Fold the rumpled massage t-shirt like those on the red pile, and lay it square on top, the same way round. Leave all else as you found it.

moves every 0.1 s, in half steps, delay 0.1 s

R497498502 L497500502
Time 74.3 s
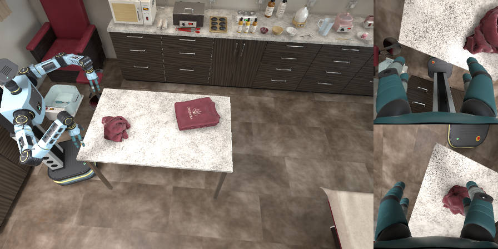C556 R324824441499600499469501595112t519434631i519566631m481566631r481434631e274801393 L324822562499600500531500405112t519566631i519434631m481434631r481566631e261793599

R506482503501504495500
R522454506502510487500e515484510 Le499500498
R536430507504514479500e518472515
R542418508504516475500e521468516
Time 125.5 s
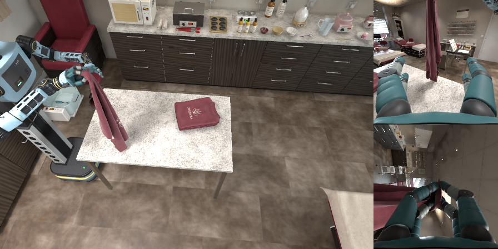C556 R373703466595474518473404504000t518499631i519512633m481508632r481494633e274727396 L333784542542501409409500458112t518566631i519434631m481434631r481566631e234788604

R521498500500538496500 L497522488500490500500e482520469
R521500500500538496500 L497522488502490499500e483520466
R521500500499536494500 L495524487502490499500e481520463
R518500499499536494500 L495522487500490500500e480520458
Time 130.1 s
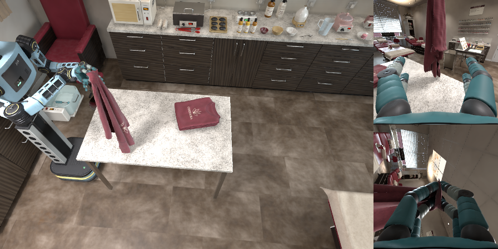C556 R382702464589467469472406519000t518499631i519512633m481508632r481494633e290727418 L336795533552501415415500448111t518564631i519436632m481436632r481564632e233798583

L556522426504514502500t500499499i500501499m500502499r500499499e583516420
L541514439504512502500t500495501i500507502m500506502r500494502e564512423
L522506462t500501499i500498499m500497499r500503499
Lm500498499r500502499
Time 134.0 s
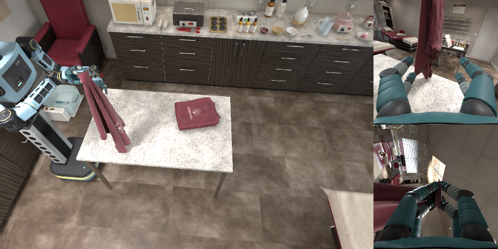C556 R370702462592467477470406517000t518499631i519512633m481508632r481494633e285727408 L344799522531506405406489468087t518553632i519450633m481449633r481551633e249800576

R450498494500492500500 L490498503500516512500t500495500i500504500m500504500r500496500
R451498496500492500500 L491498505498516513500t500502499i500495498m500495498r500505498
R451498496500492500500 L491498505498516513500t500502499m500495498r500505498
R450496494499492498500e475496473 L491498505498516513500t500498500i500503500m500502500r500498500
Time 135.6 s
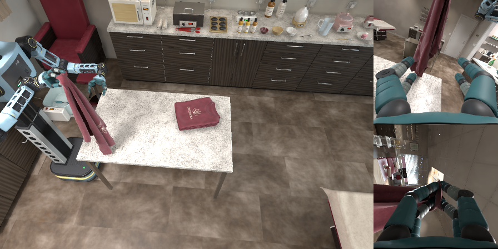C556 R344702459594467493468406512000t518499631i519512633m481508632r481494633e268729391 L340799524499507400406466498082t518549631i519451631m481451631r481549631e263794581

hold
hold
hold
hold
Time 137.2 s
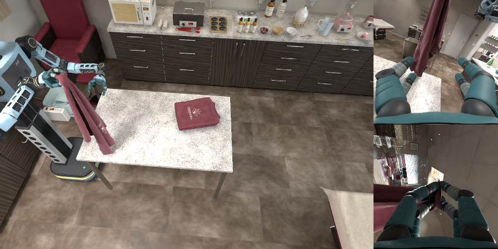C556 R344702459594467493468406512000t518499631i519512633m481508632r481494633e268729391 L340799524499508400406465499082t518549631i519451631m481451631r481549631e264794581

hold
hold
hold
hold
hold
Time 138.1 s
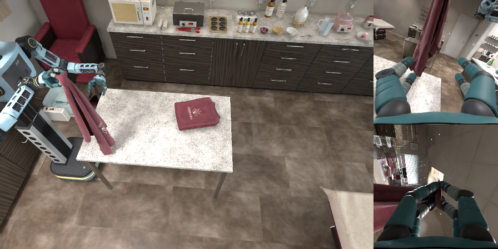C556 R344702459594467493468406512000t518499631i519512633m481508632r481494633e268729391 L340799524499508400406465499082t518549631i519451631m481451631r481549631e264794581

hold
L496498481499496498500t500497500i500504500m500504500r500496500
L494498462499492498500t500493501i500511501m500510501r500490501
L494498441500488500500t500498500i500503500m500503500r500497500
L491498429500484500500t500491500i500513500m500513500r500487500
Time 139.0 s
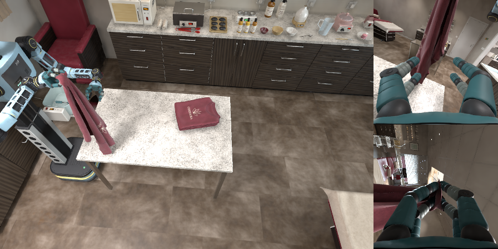C556 R344702459594467493468406512000t518499631i519512633m481508632r481494633e268729391 L339799505513508401407465485056t518538631i519465631m481465631r481535631e256798572

L488498400500478500500t500495500
L489498402499478498500t500497500i500502500m500503500r500497500
L491496408499480498500t500497500i500499500m500500501r500500501
L491496417500482500500t500496500i500503500m500503500r500497500
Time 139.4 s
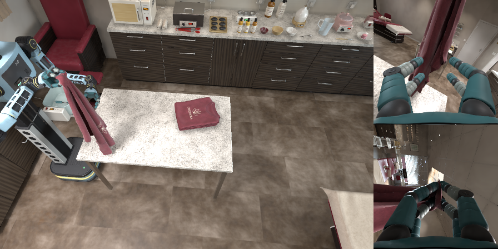C556 R344702459594467494468406511000t518499631i519512633m481508632r481494633e268729391 L338799488524508403410466474044t518531631i519471631m481471631r481529631e251800564

L493496428500484500500t500496499i500506499m500506499r500494499e481500451
L492496438500486500500t500499500i500501500m500501500r500499500
L495496459t500499500
L495498480
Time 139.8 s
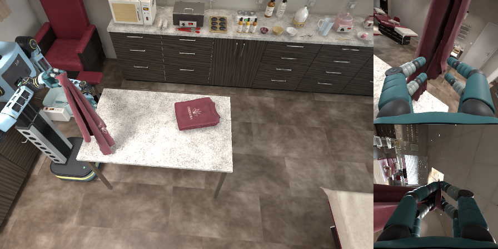C556 R344702459594467494468406511000t518499631i519512633m481508632r481494633e268729391 L337798477532508406412466467040t518529631i519473631m481473631r481527631e248800557

R498498504
hold
hold
hold
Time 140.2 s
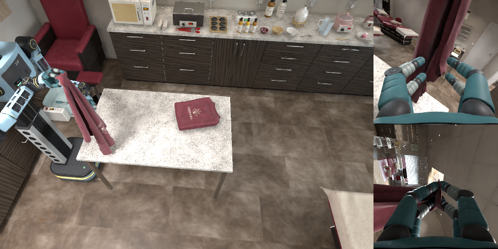C556 R344702459594467494468406511000t518499631i519512633m481508632r481494633e268729391 L337798476533508406412466467040t518528631i519472631m481472631r481528631e247800556

hold
hold
L498498504
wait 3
L493502492
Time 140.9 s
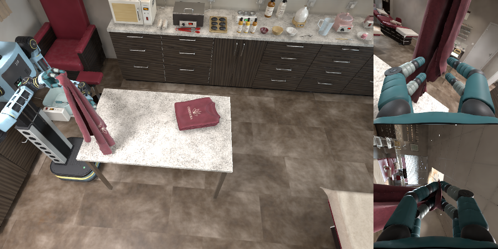C556 R344702459594467494468406511000t518499631i519512633m481508632r481494633e268729391 L337798476533508406412466467040t518528631i519472631m481472631r481528631e247800556

L488506479
L485506470
L484506468
L486504469
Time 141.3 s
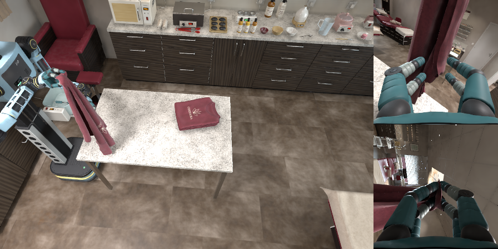C556 R344702459594467494468406511000t518499631i519512633m481508632r481494633e268729391 L336799473533508406412466467040t518528631i519472631m481472631r481528631e247800555

L488502472
L492500474
L495498475
L494498473
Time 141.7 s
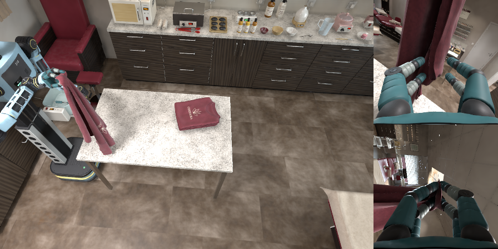C556 R344702459594467494468406511000t518499631i519512633m481508632r481494633e268729391 L334800467533508406412466467040t518528631i519472631m481472631r481528631e247799552

L493498476t500495500i500505500m500506500r500494500
L494498482
L495498491t500490500i500510500m500511500r500489500
R498498504 L494498497t500498500i500503500m500504499r500496499
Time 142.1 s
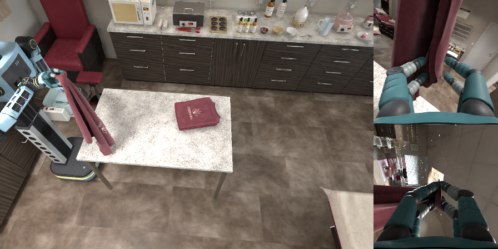C556 R344702459594467494468406511000t518499631i519512633m481508632r481494633e268729391 L334800463533508406412466467030t518523631i519477631m481478631r481522631e247799551

L494496501t500492498i500512497m500513496r500487496
L492496502t500495500i500505500m500506500r500494500
L494496501t500496500m500504500r500496500
Lt500498501i500502501m500501501r500499501
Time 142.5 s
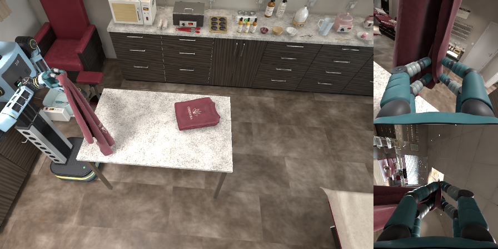C556 R344703459594467494468406511000t518499631i519512633m481508632r481494633e268729391 L333800463533508406412466467016t518516630i519484630m481486630r481514630e247799551

L496498500t500496501i500503501m500503501r500497501
Li500504501
Lt500495500i500504500m500504500r500496500
Lt500494500i500505500m500505500r500495500
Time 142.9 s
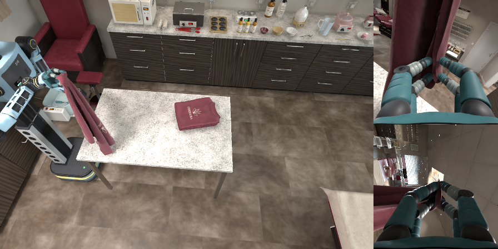C556 R344703459594467494468406511000t518499631i519512633m481508632r481494633e268729391 L333799463533508406412466467010t518513631i519487631m481488631r481512631e246799551

Lt500494500i500506500m500505500r500495500
Lt500495500m500505500r500495500
Lt500494500i500505500m500505500r500495500
Lt500493499i500506499m500506499r500494499
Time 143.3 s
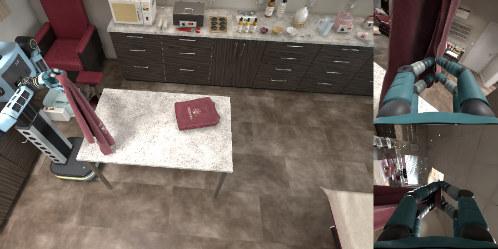C556 R344703459594467494468406511000t518499631i519512633m481508632r481494633e268729391 L333799463533508406412466467001t518508632i519491632m481492632r481508632e246799550

Lt500493499i500507499m500507499r500493499
Lt500496498i500504498m500504498r500496498
Lt500487494i500518492m500517492r500483492
Lt500479488i500530483m500529483r500472483
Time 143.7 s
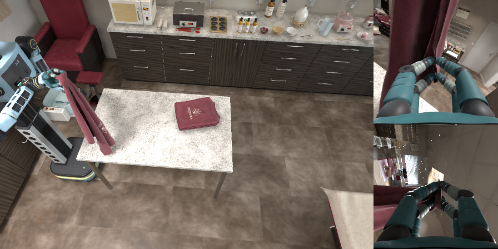C556 R344703459594467494468406511000t518499631i519512633m481508632r481494633e268729391 L333799463533508406412466467000t518506633i519491633m481492632r481508632e246799550

Lt500474484i500536475m500536475r500465475
hold
Li500535476
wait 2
Lr500465476
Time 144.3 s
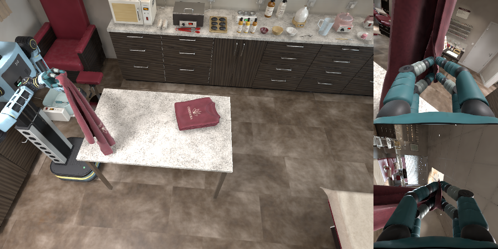C556 R344702459594467494468406511000t518499631i519512633m481508632r481494633e268729391 L333799463533508406412466467000t519505632i519491632m481492632r481507632e246799550

hold
hold
hold
hold
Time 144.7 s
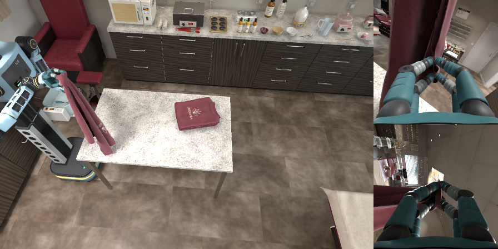C556 R344703459594467494468406511000t518499631i519512633m481508632r481494633e268729391 L333800463533508406412466467000t519505632i519491632m481492633r481507632e246799550

hold
hold
hold
hold
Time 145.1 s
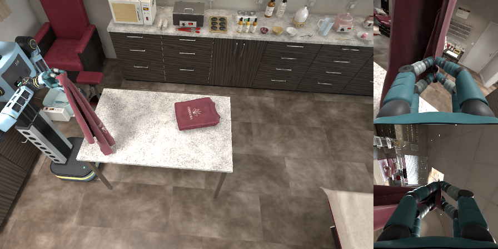C556 R344703459594467494468406511000t518499631i519512633m481508632r481494633e268729391 L333800463533508406412466467000t518504631i519491632m481492633r481507632e246799551

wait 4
R503498501 L499496519503498498500
R509498499499498503500 L503494533507498496500
R512500497500496504500 L505492548509498492500
R513500499499494505500 L509488555511496491500
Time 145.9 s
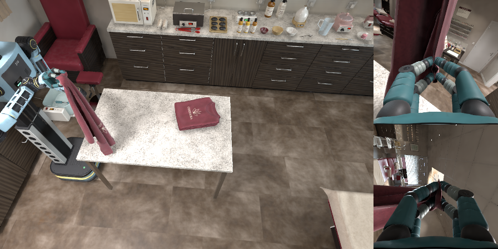C556 R345703458594468494469406511000t518499631i519512633m481508632r481494633e267729391 L333799466533510406412468465000t518504631i519491632m481492633r481507632e246799553

R515500498499492505500 L509484559511496491500
R519500496497492506500 L511480563513496490500
R522500494498492508500 L512478569515496489500
R522502494498492508500e487490494 L515474574516496488500
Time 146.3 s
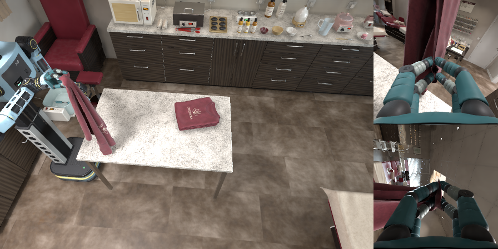C556 R349703458596471499472405511000t518499631i519512633m481508632r481494633e265729389 L335797475536515408411475461000t518504631i519491632m481492633r481507632e246800560

R525502495498492508500 L518470575516496488500e511500540
R527502494498492508500 L521466576518496487500e515498538
R528500493499490510500 L524462577518494487500e517494537
R527502491499490510500 L524460577520494486500e520494539
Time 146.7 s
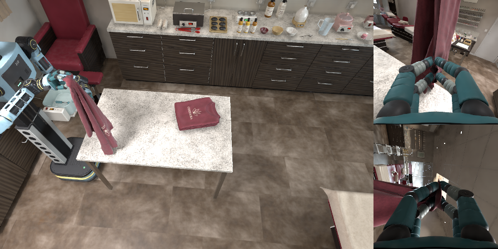C556 R353704456597476503476404510000t518499631i519512633m481508632r481494633e263727388 L339792488540521411411485457000t518504631i519491632m481492633r481507632e248800567

R527502491499490510500 L525456575520494486500e527492538
R527502491497490511500 L529454573520494486500
R530502492497490511500 L531450574520494486500
R530502492497490511500 L534448575521494485500
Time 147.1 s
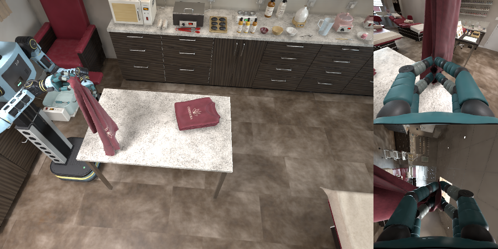C556 R359705455598482509481402510000t518499631i519512633m481508632r481494633e262726387 L344786500545528415412497453000t518504631i519491632m481492633r481507632e253799574

R532502491496488509500 L537442576521494485500
R532500491499488510500 L538440573521494485500e550478534
R531500489499488510500 L540434569521494485500e554476529
R531500489499490510500 L542432564523494484500e559472526
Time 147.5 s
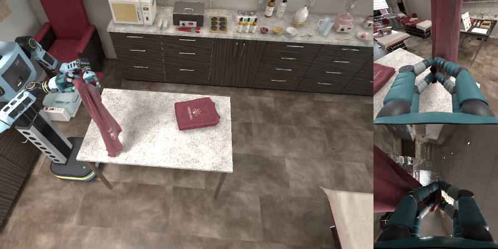C556 R364705453598488515486402510000t518499631i519512633m481508632r481494633e261726387 L349778511549534420414509450000t518504631i519491632m481492633r481507632e258796579

R531502489497490511500 L546430559523492484500
R532504491497490511500 L549430557523492484500
R532504491497488511500 L553428555523492484500
R533504490497488511500 L554426554521494485500
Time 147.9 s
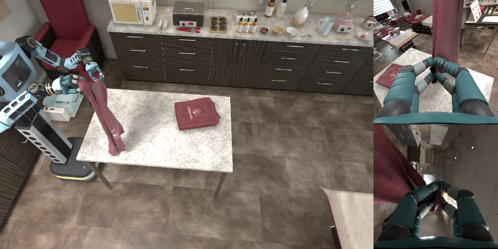C556 R370706451598494521492401511000t518499631i519512633m481508632r481494633e262724387 L357767521555540427417523449000t518504631i519491632m481492633r481506632e268791583

R533504490497488511500 L554424550521494485500e566448515
R533502490497490511500 L553422548521494485500e564444511
R532500491497490511500 L555418542521492485500e564440507
R529500490497490511500 L555418542521492485500e561436506
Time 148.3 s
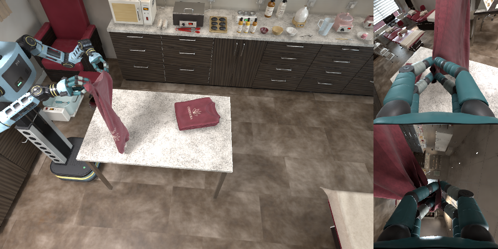C556 R376708450596501527497401512000t518499631i519512633m481508632r481494633e263722389 L367755529561544434421536451000t518504631i519491632m481491633r481506632e279782587

R529502490499490510500 L555416540521492485500e560434504
R528502488499490510500 L555416535519494484500e557430499
R528502488499490510500 L558416531519494484500e555426496
R526502489498492508500 L560416528520494486500e551424491
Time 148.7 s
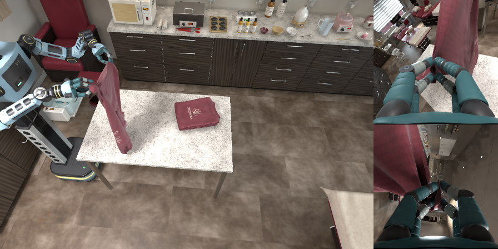C556 R382709448594508534503401513000t518499631i519512633m481508632r481494633e265717391 L379740536568546443427550453000t518504631i519492632m481491633r481506632e292768587

R524502490498492508500 L555418523518494487500e549422488
R523500491498492508500 L550420519518494487500e542424485
R523500491498494508500 L548422516515494487500
R521496492498494508500 L546426512515494487500
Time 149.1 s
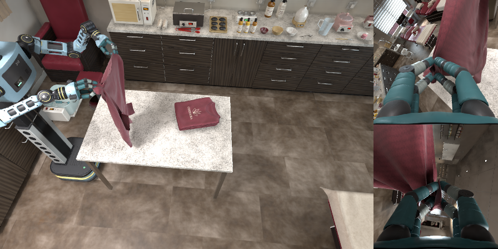C556 R387709447591513538508401514000t518499631i519512633m481508632r481494633e266710394 L389727540572547450432559457000t518504631i519492632m481491633r481506632e299755585

R519498493499494505500e521492520 L544430509515494489500
R518498494499494505500 L541436504515496489500
R518502494499494505500 L538440501513496490500t500478486
R514500496499494505500 L534446499511496491500
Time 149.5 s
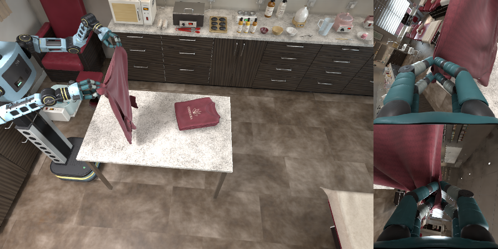C556 R391709446590516541511402515000t518499631i519512633m481508632r481494633e268709396 L396717541576547455436566461000t518503631i519492632m481491633r481506632e303746583

R506500499 L521462500
L507480500
hold
hold
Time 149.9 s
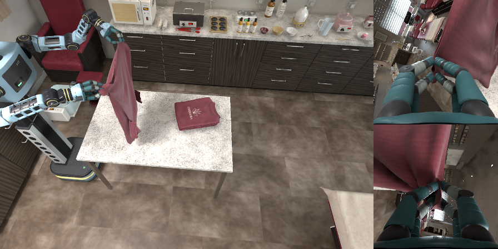C556 R393710445588519543513402516000t518499631i519512633m481508632r481493633e271712397 L401710541578547458439570463000t518503631i519492632m481491633r481506632e305738580

hold
hold
hold
hold
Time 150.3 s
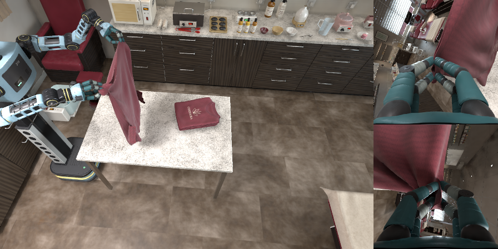C556 R393710445588519543513402516000t518499631i519512633m481508632r481493633e271712397 L401710541578546459439570463000t518503631i519492632m481491633r481506632e305738580

R495498503
hold
hold
L497498502
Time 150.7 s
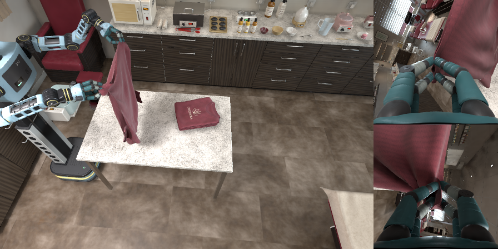C556 R393710445588519543513402516000t518499631i519512633m481508632r481493633e271712397 L401710541578546459439570463000t518503631i519492632m481491633r481506632e305738580

hold
hold
hold
hold
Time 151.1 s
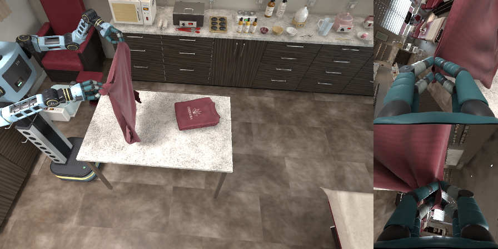C556 R393710445588519543513402516000t518499631i519512633m481508632r481493633e271712397 L401710541578546459439570463000t518503631i519492632m481491633r481506632e305738580

hold
hold
hold
hold
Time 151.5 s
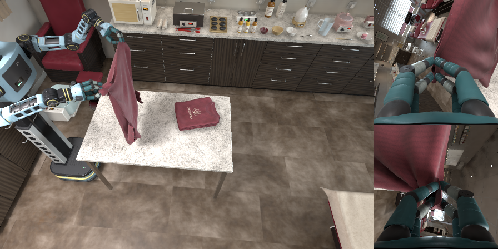C556 R393710445588519543513402516000t518499631i519512633m481508632r481493633e271712397 L401710541578546459439570463000t518503631i519492632m481491633r481506632e305738580

hold
hold
hold
hold
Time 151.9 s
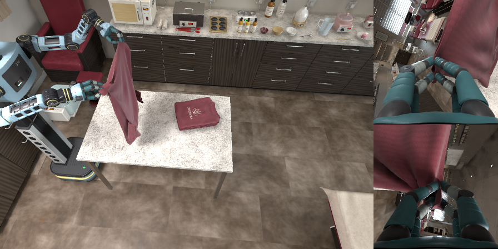C556 R393710445588519543513402516000t518499631i519512633m481508632r481493633e271712397 L401710541578546459439570463000t518503631i519492632m481491633r481506632e305738580

hold
hold
hold
hold
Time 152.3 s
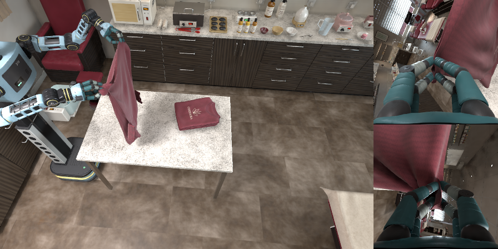C556 R393710445588519543513402516000t518499631i519512633m481508632r481493633e271712397 L401710541578546459439570463000t518503631i519492632m481491633r481506632e305738580

hold
hold
hold
hold
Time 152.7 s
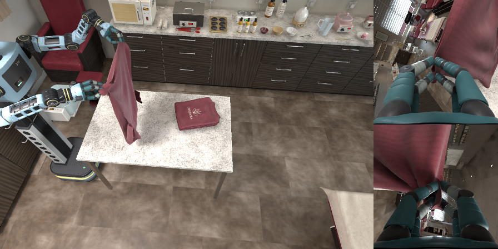C556 R393710445588519543513402516000t518499631i519512633m481508632r481493633e271712397 L401710541578546459439570463000t518503631i519492632m481491633r481506632e305738580

hold
hold
hold
hold
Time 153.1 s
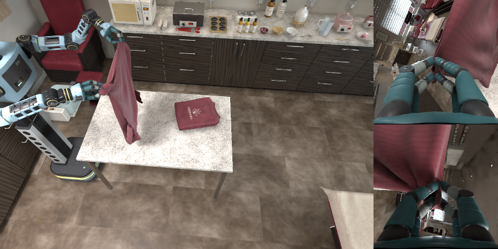C556 R393710445588519543513402516000t518499631i519512633m481508632r481493633e271712397 L401710541578546459439570463000t518503631i519492632m481491633r481506632e305738580

hold
hold
hold
hold
hold
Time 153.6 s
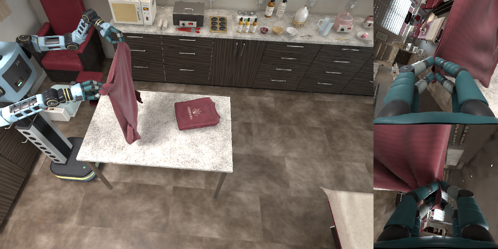C556 R393710445588519543513402516000t518499631i519512633m481508632r481493633e271712397 L401710541578546459439570463000t518503631i519492632m481491633r481506632e305738580

hold
hold
hold
hold
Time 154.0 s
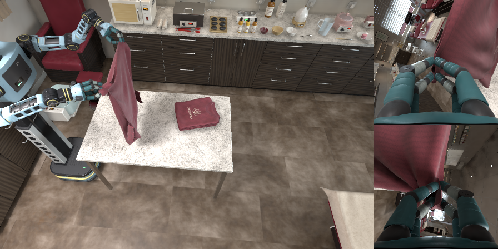C556 R393710445588519543513402516000t518499631i519512633m481508632r481493633e271712397 L401710541578546459439570463000t518503631i519492632m481491633r481506632e305738580

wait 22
B503501500
B510504500
B519508500
B527512500
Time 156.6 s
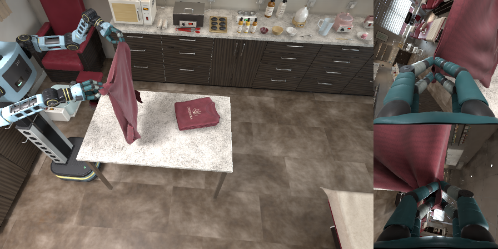C556 R394709445588518543512402516000t518499631i519512633m481508632r481493633e276712399 L402709541579546459439570463000t518503631i519492632m481491633r481506632e309738581

B534514500
B540516501
B544518501
B547519500
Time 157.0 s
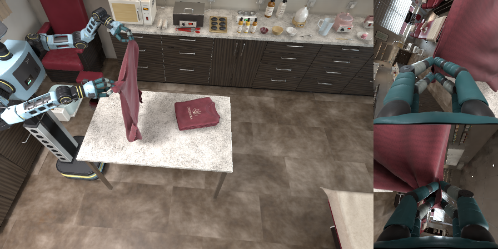C556 R412710451588519543513402516000t518499631i519512633m481508632r481493633e293712404 L420710547578547459439570463000t518503631i519492632m481491633r481506632e326738587

B547519500
B546519500
B543518500
B539516500
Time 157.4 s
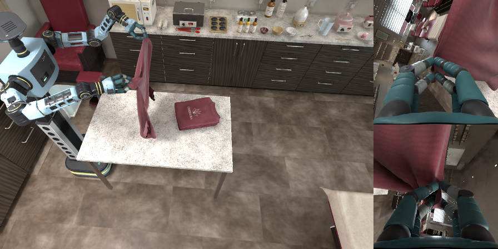C556 R430710457588519543513402516000t518499631i519512633m481508632r481493633e308712409 L438710553578546459439570463000t518503631i519492632m481491633r481506632e342738592

B533514501
B526511500
B517507500
B509503500
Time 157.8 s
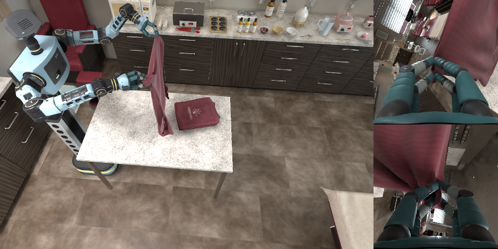C556 R446710463588519543513402516000t518499631i519512633m481508632r481493633e323712414 L454710559578547459439570463000t518503631i519492632m481491633r481506632e357738597

hold
hold
hold
hold
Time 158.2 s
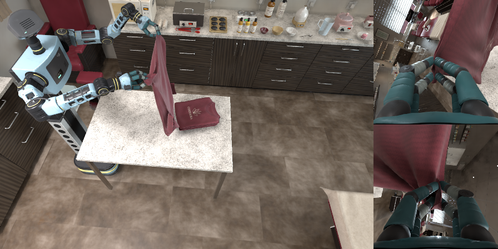C556 R447709463588518544512402516000t518499631i519512633m481508632r481493633e325712414 L455710559578546459439570463000t518503631i519492632m481491633r481506632e359738598

hold
hold
hold
hold
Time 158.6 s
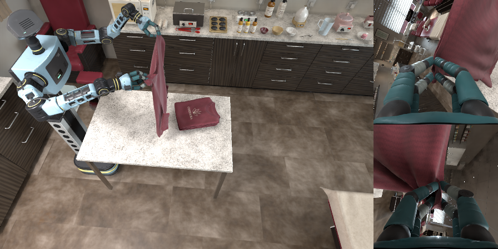C556 R448710463588519544513402516000t518499631i519512633m481508632r481493633e326712414 L456710559578547459439570463000t518503631i519492632m481491633r481506632e359738597

hold
hold
hold
hold
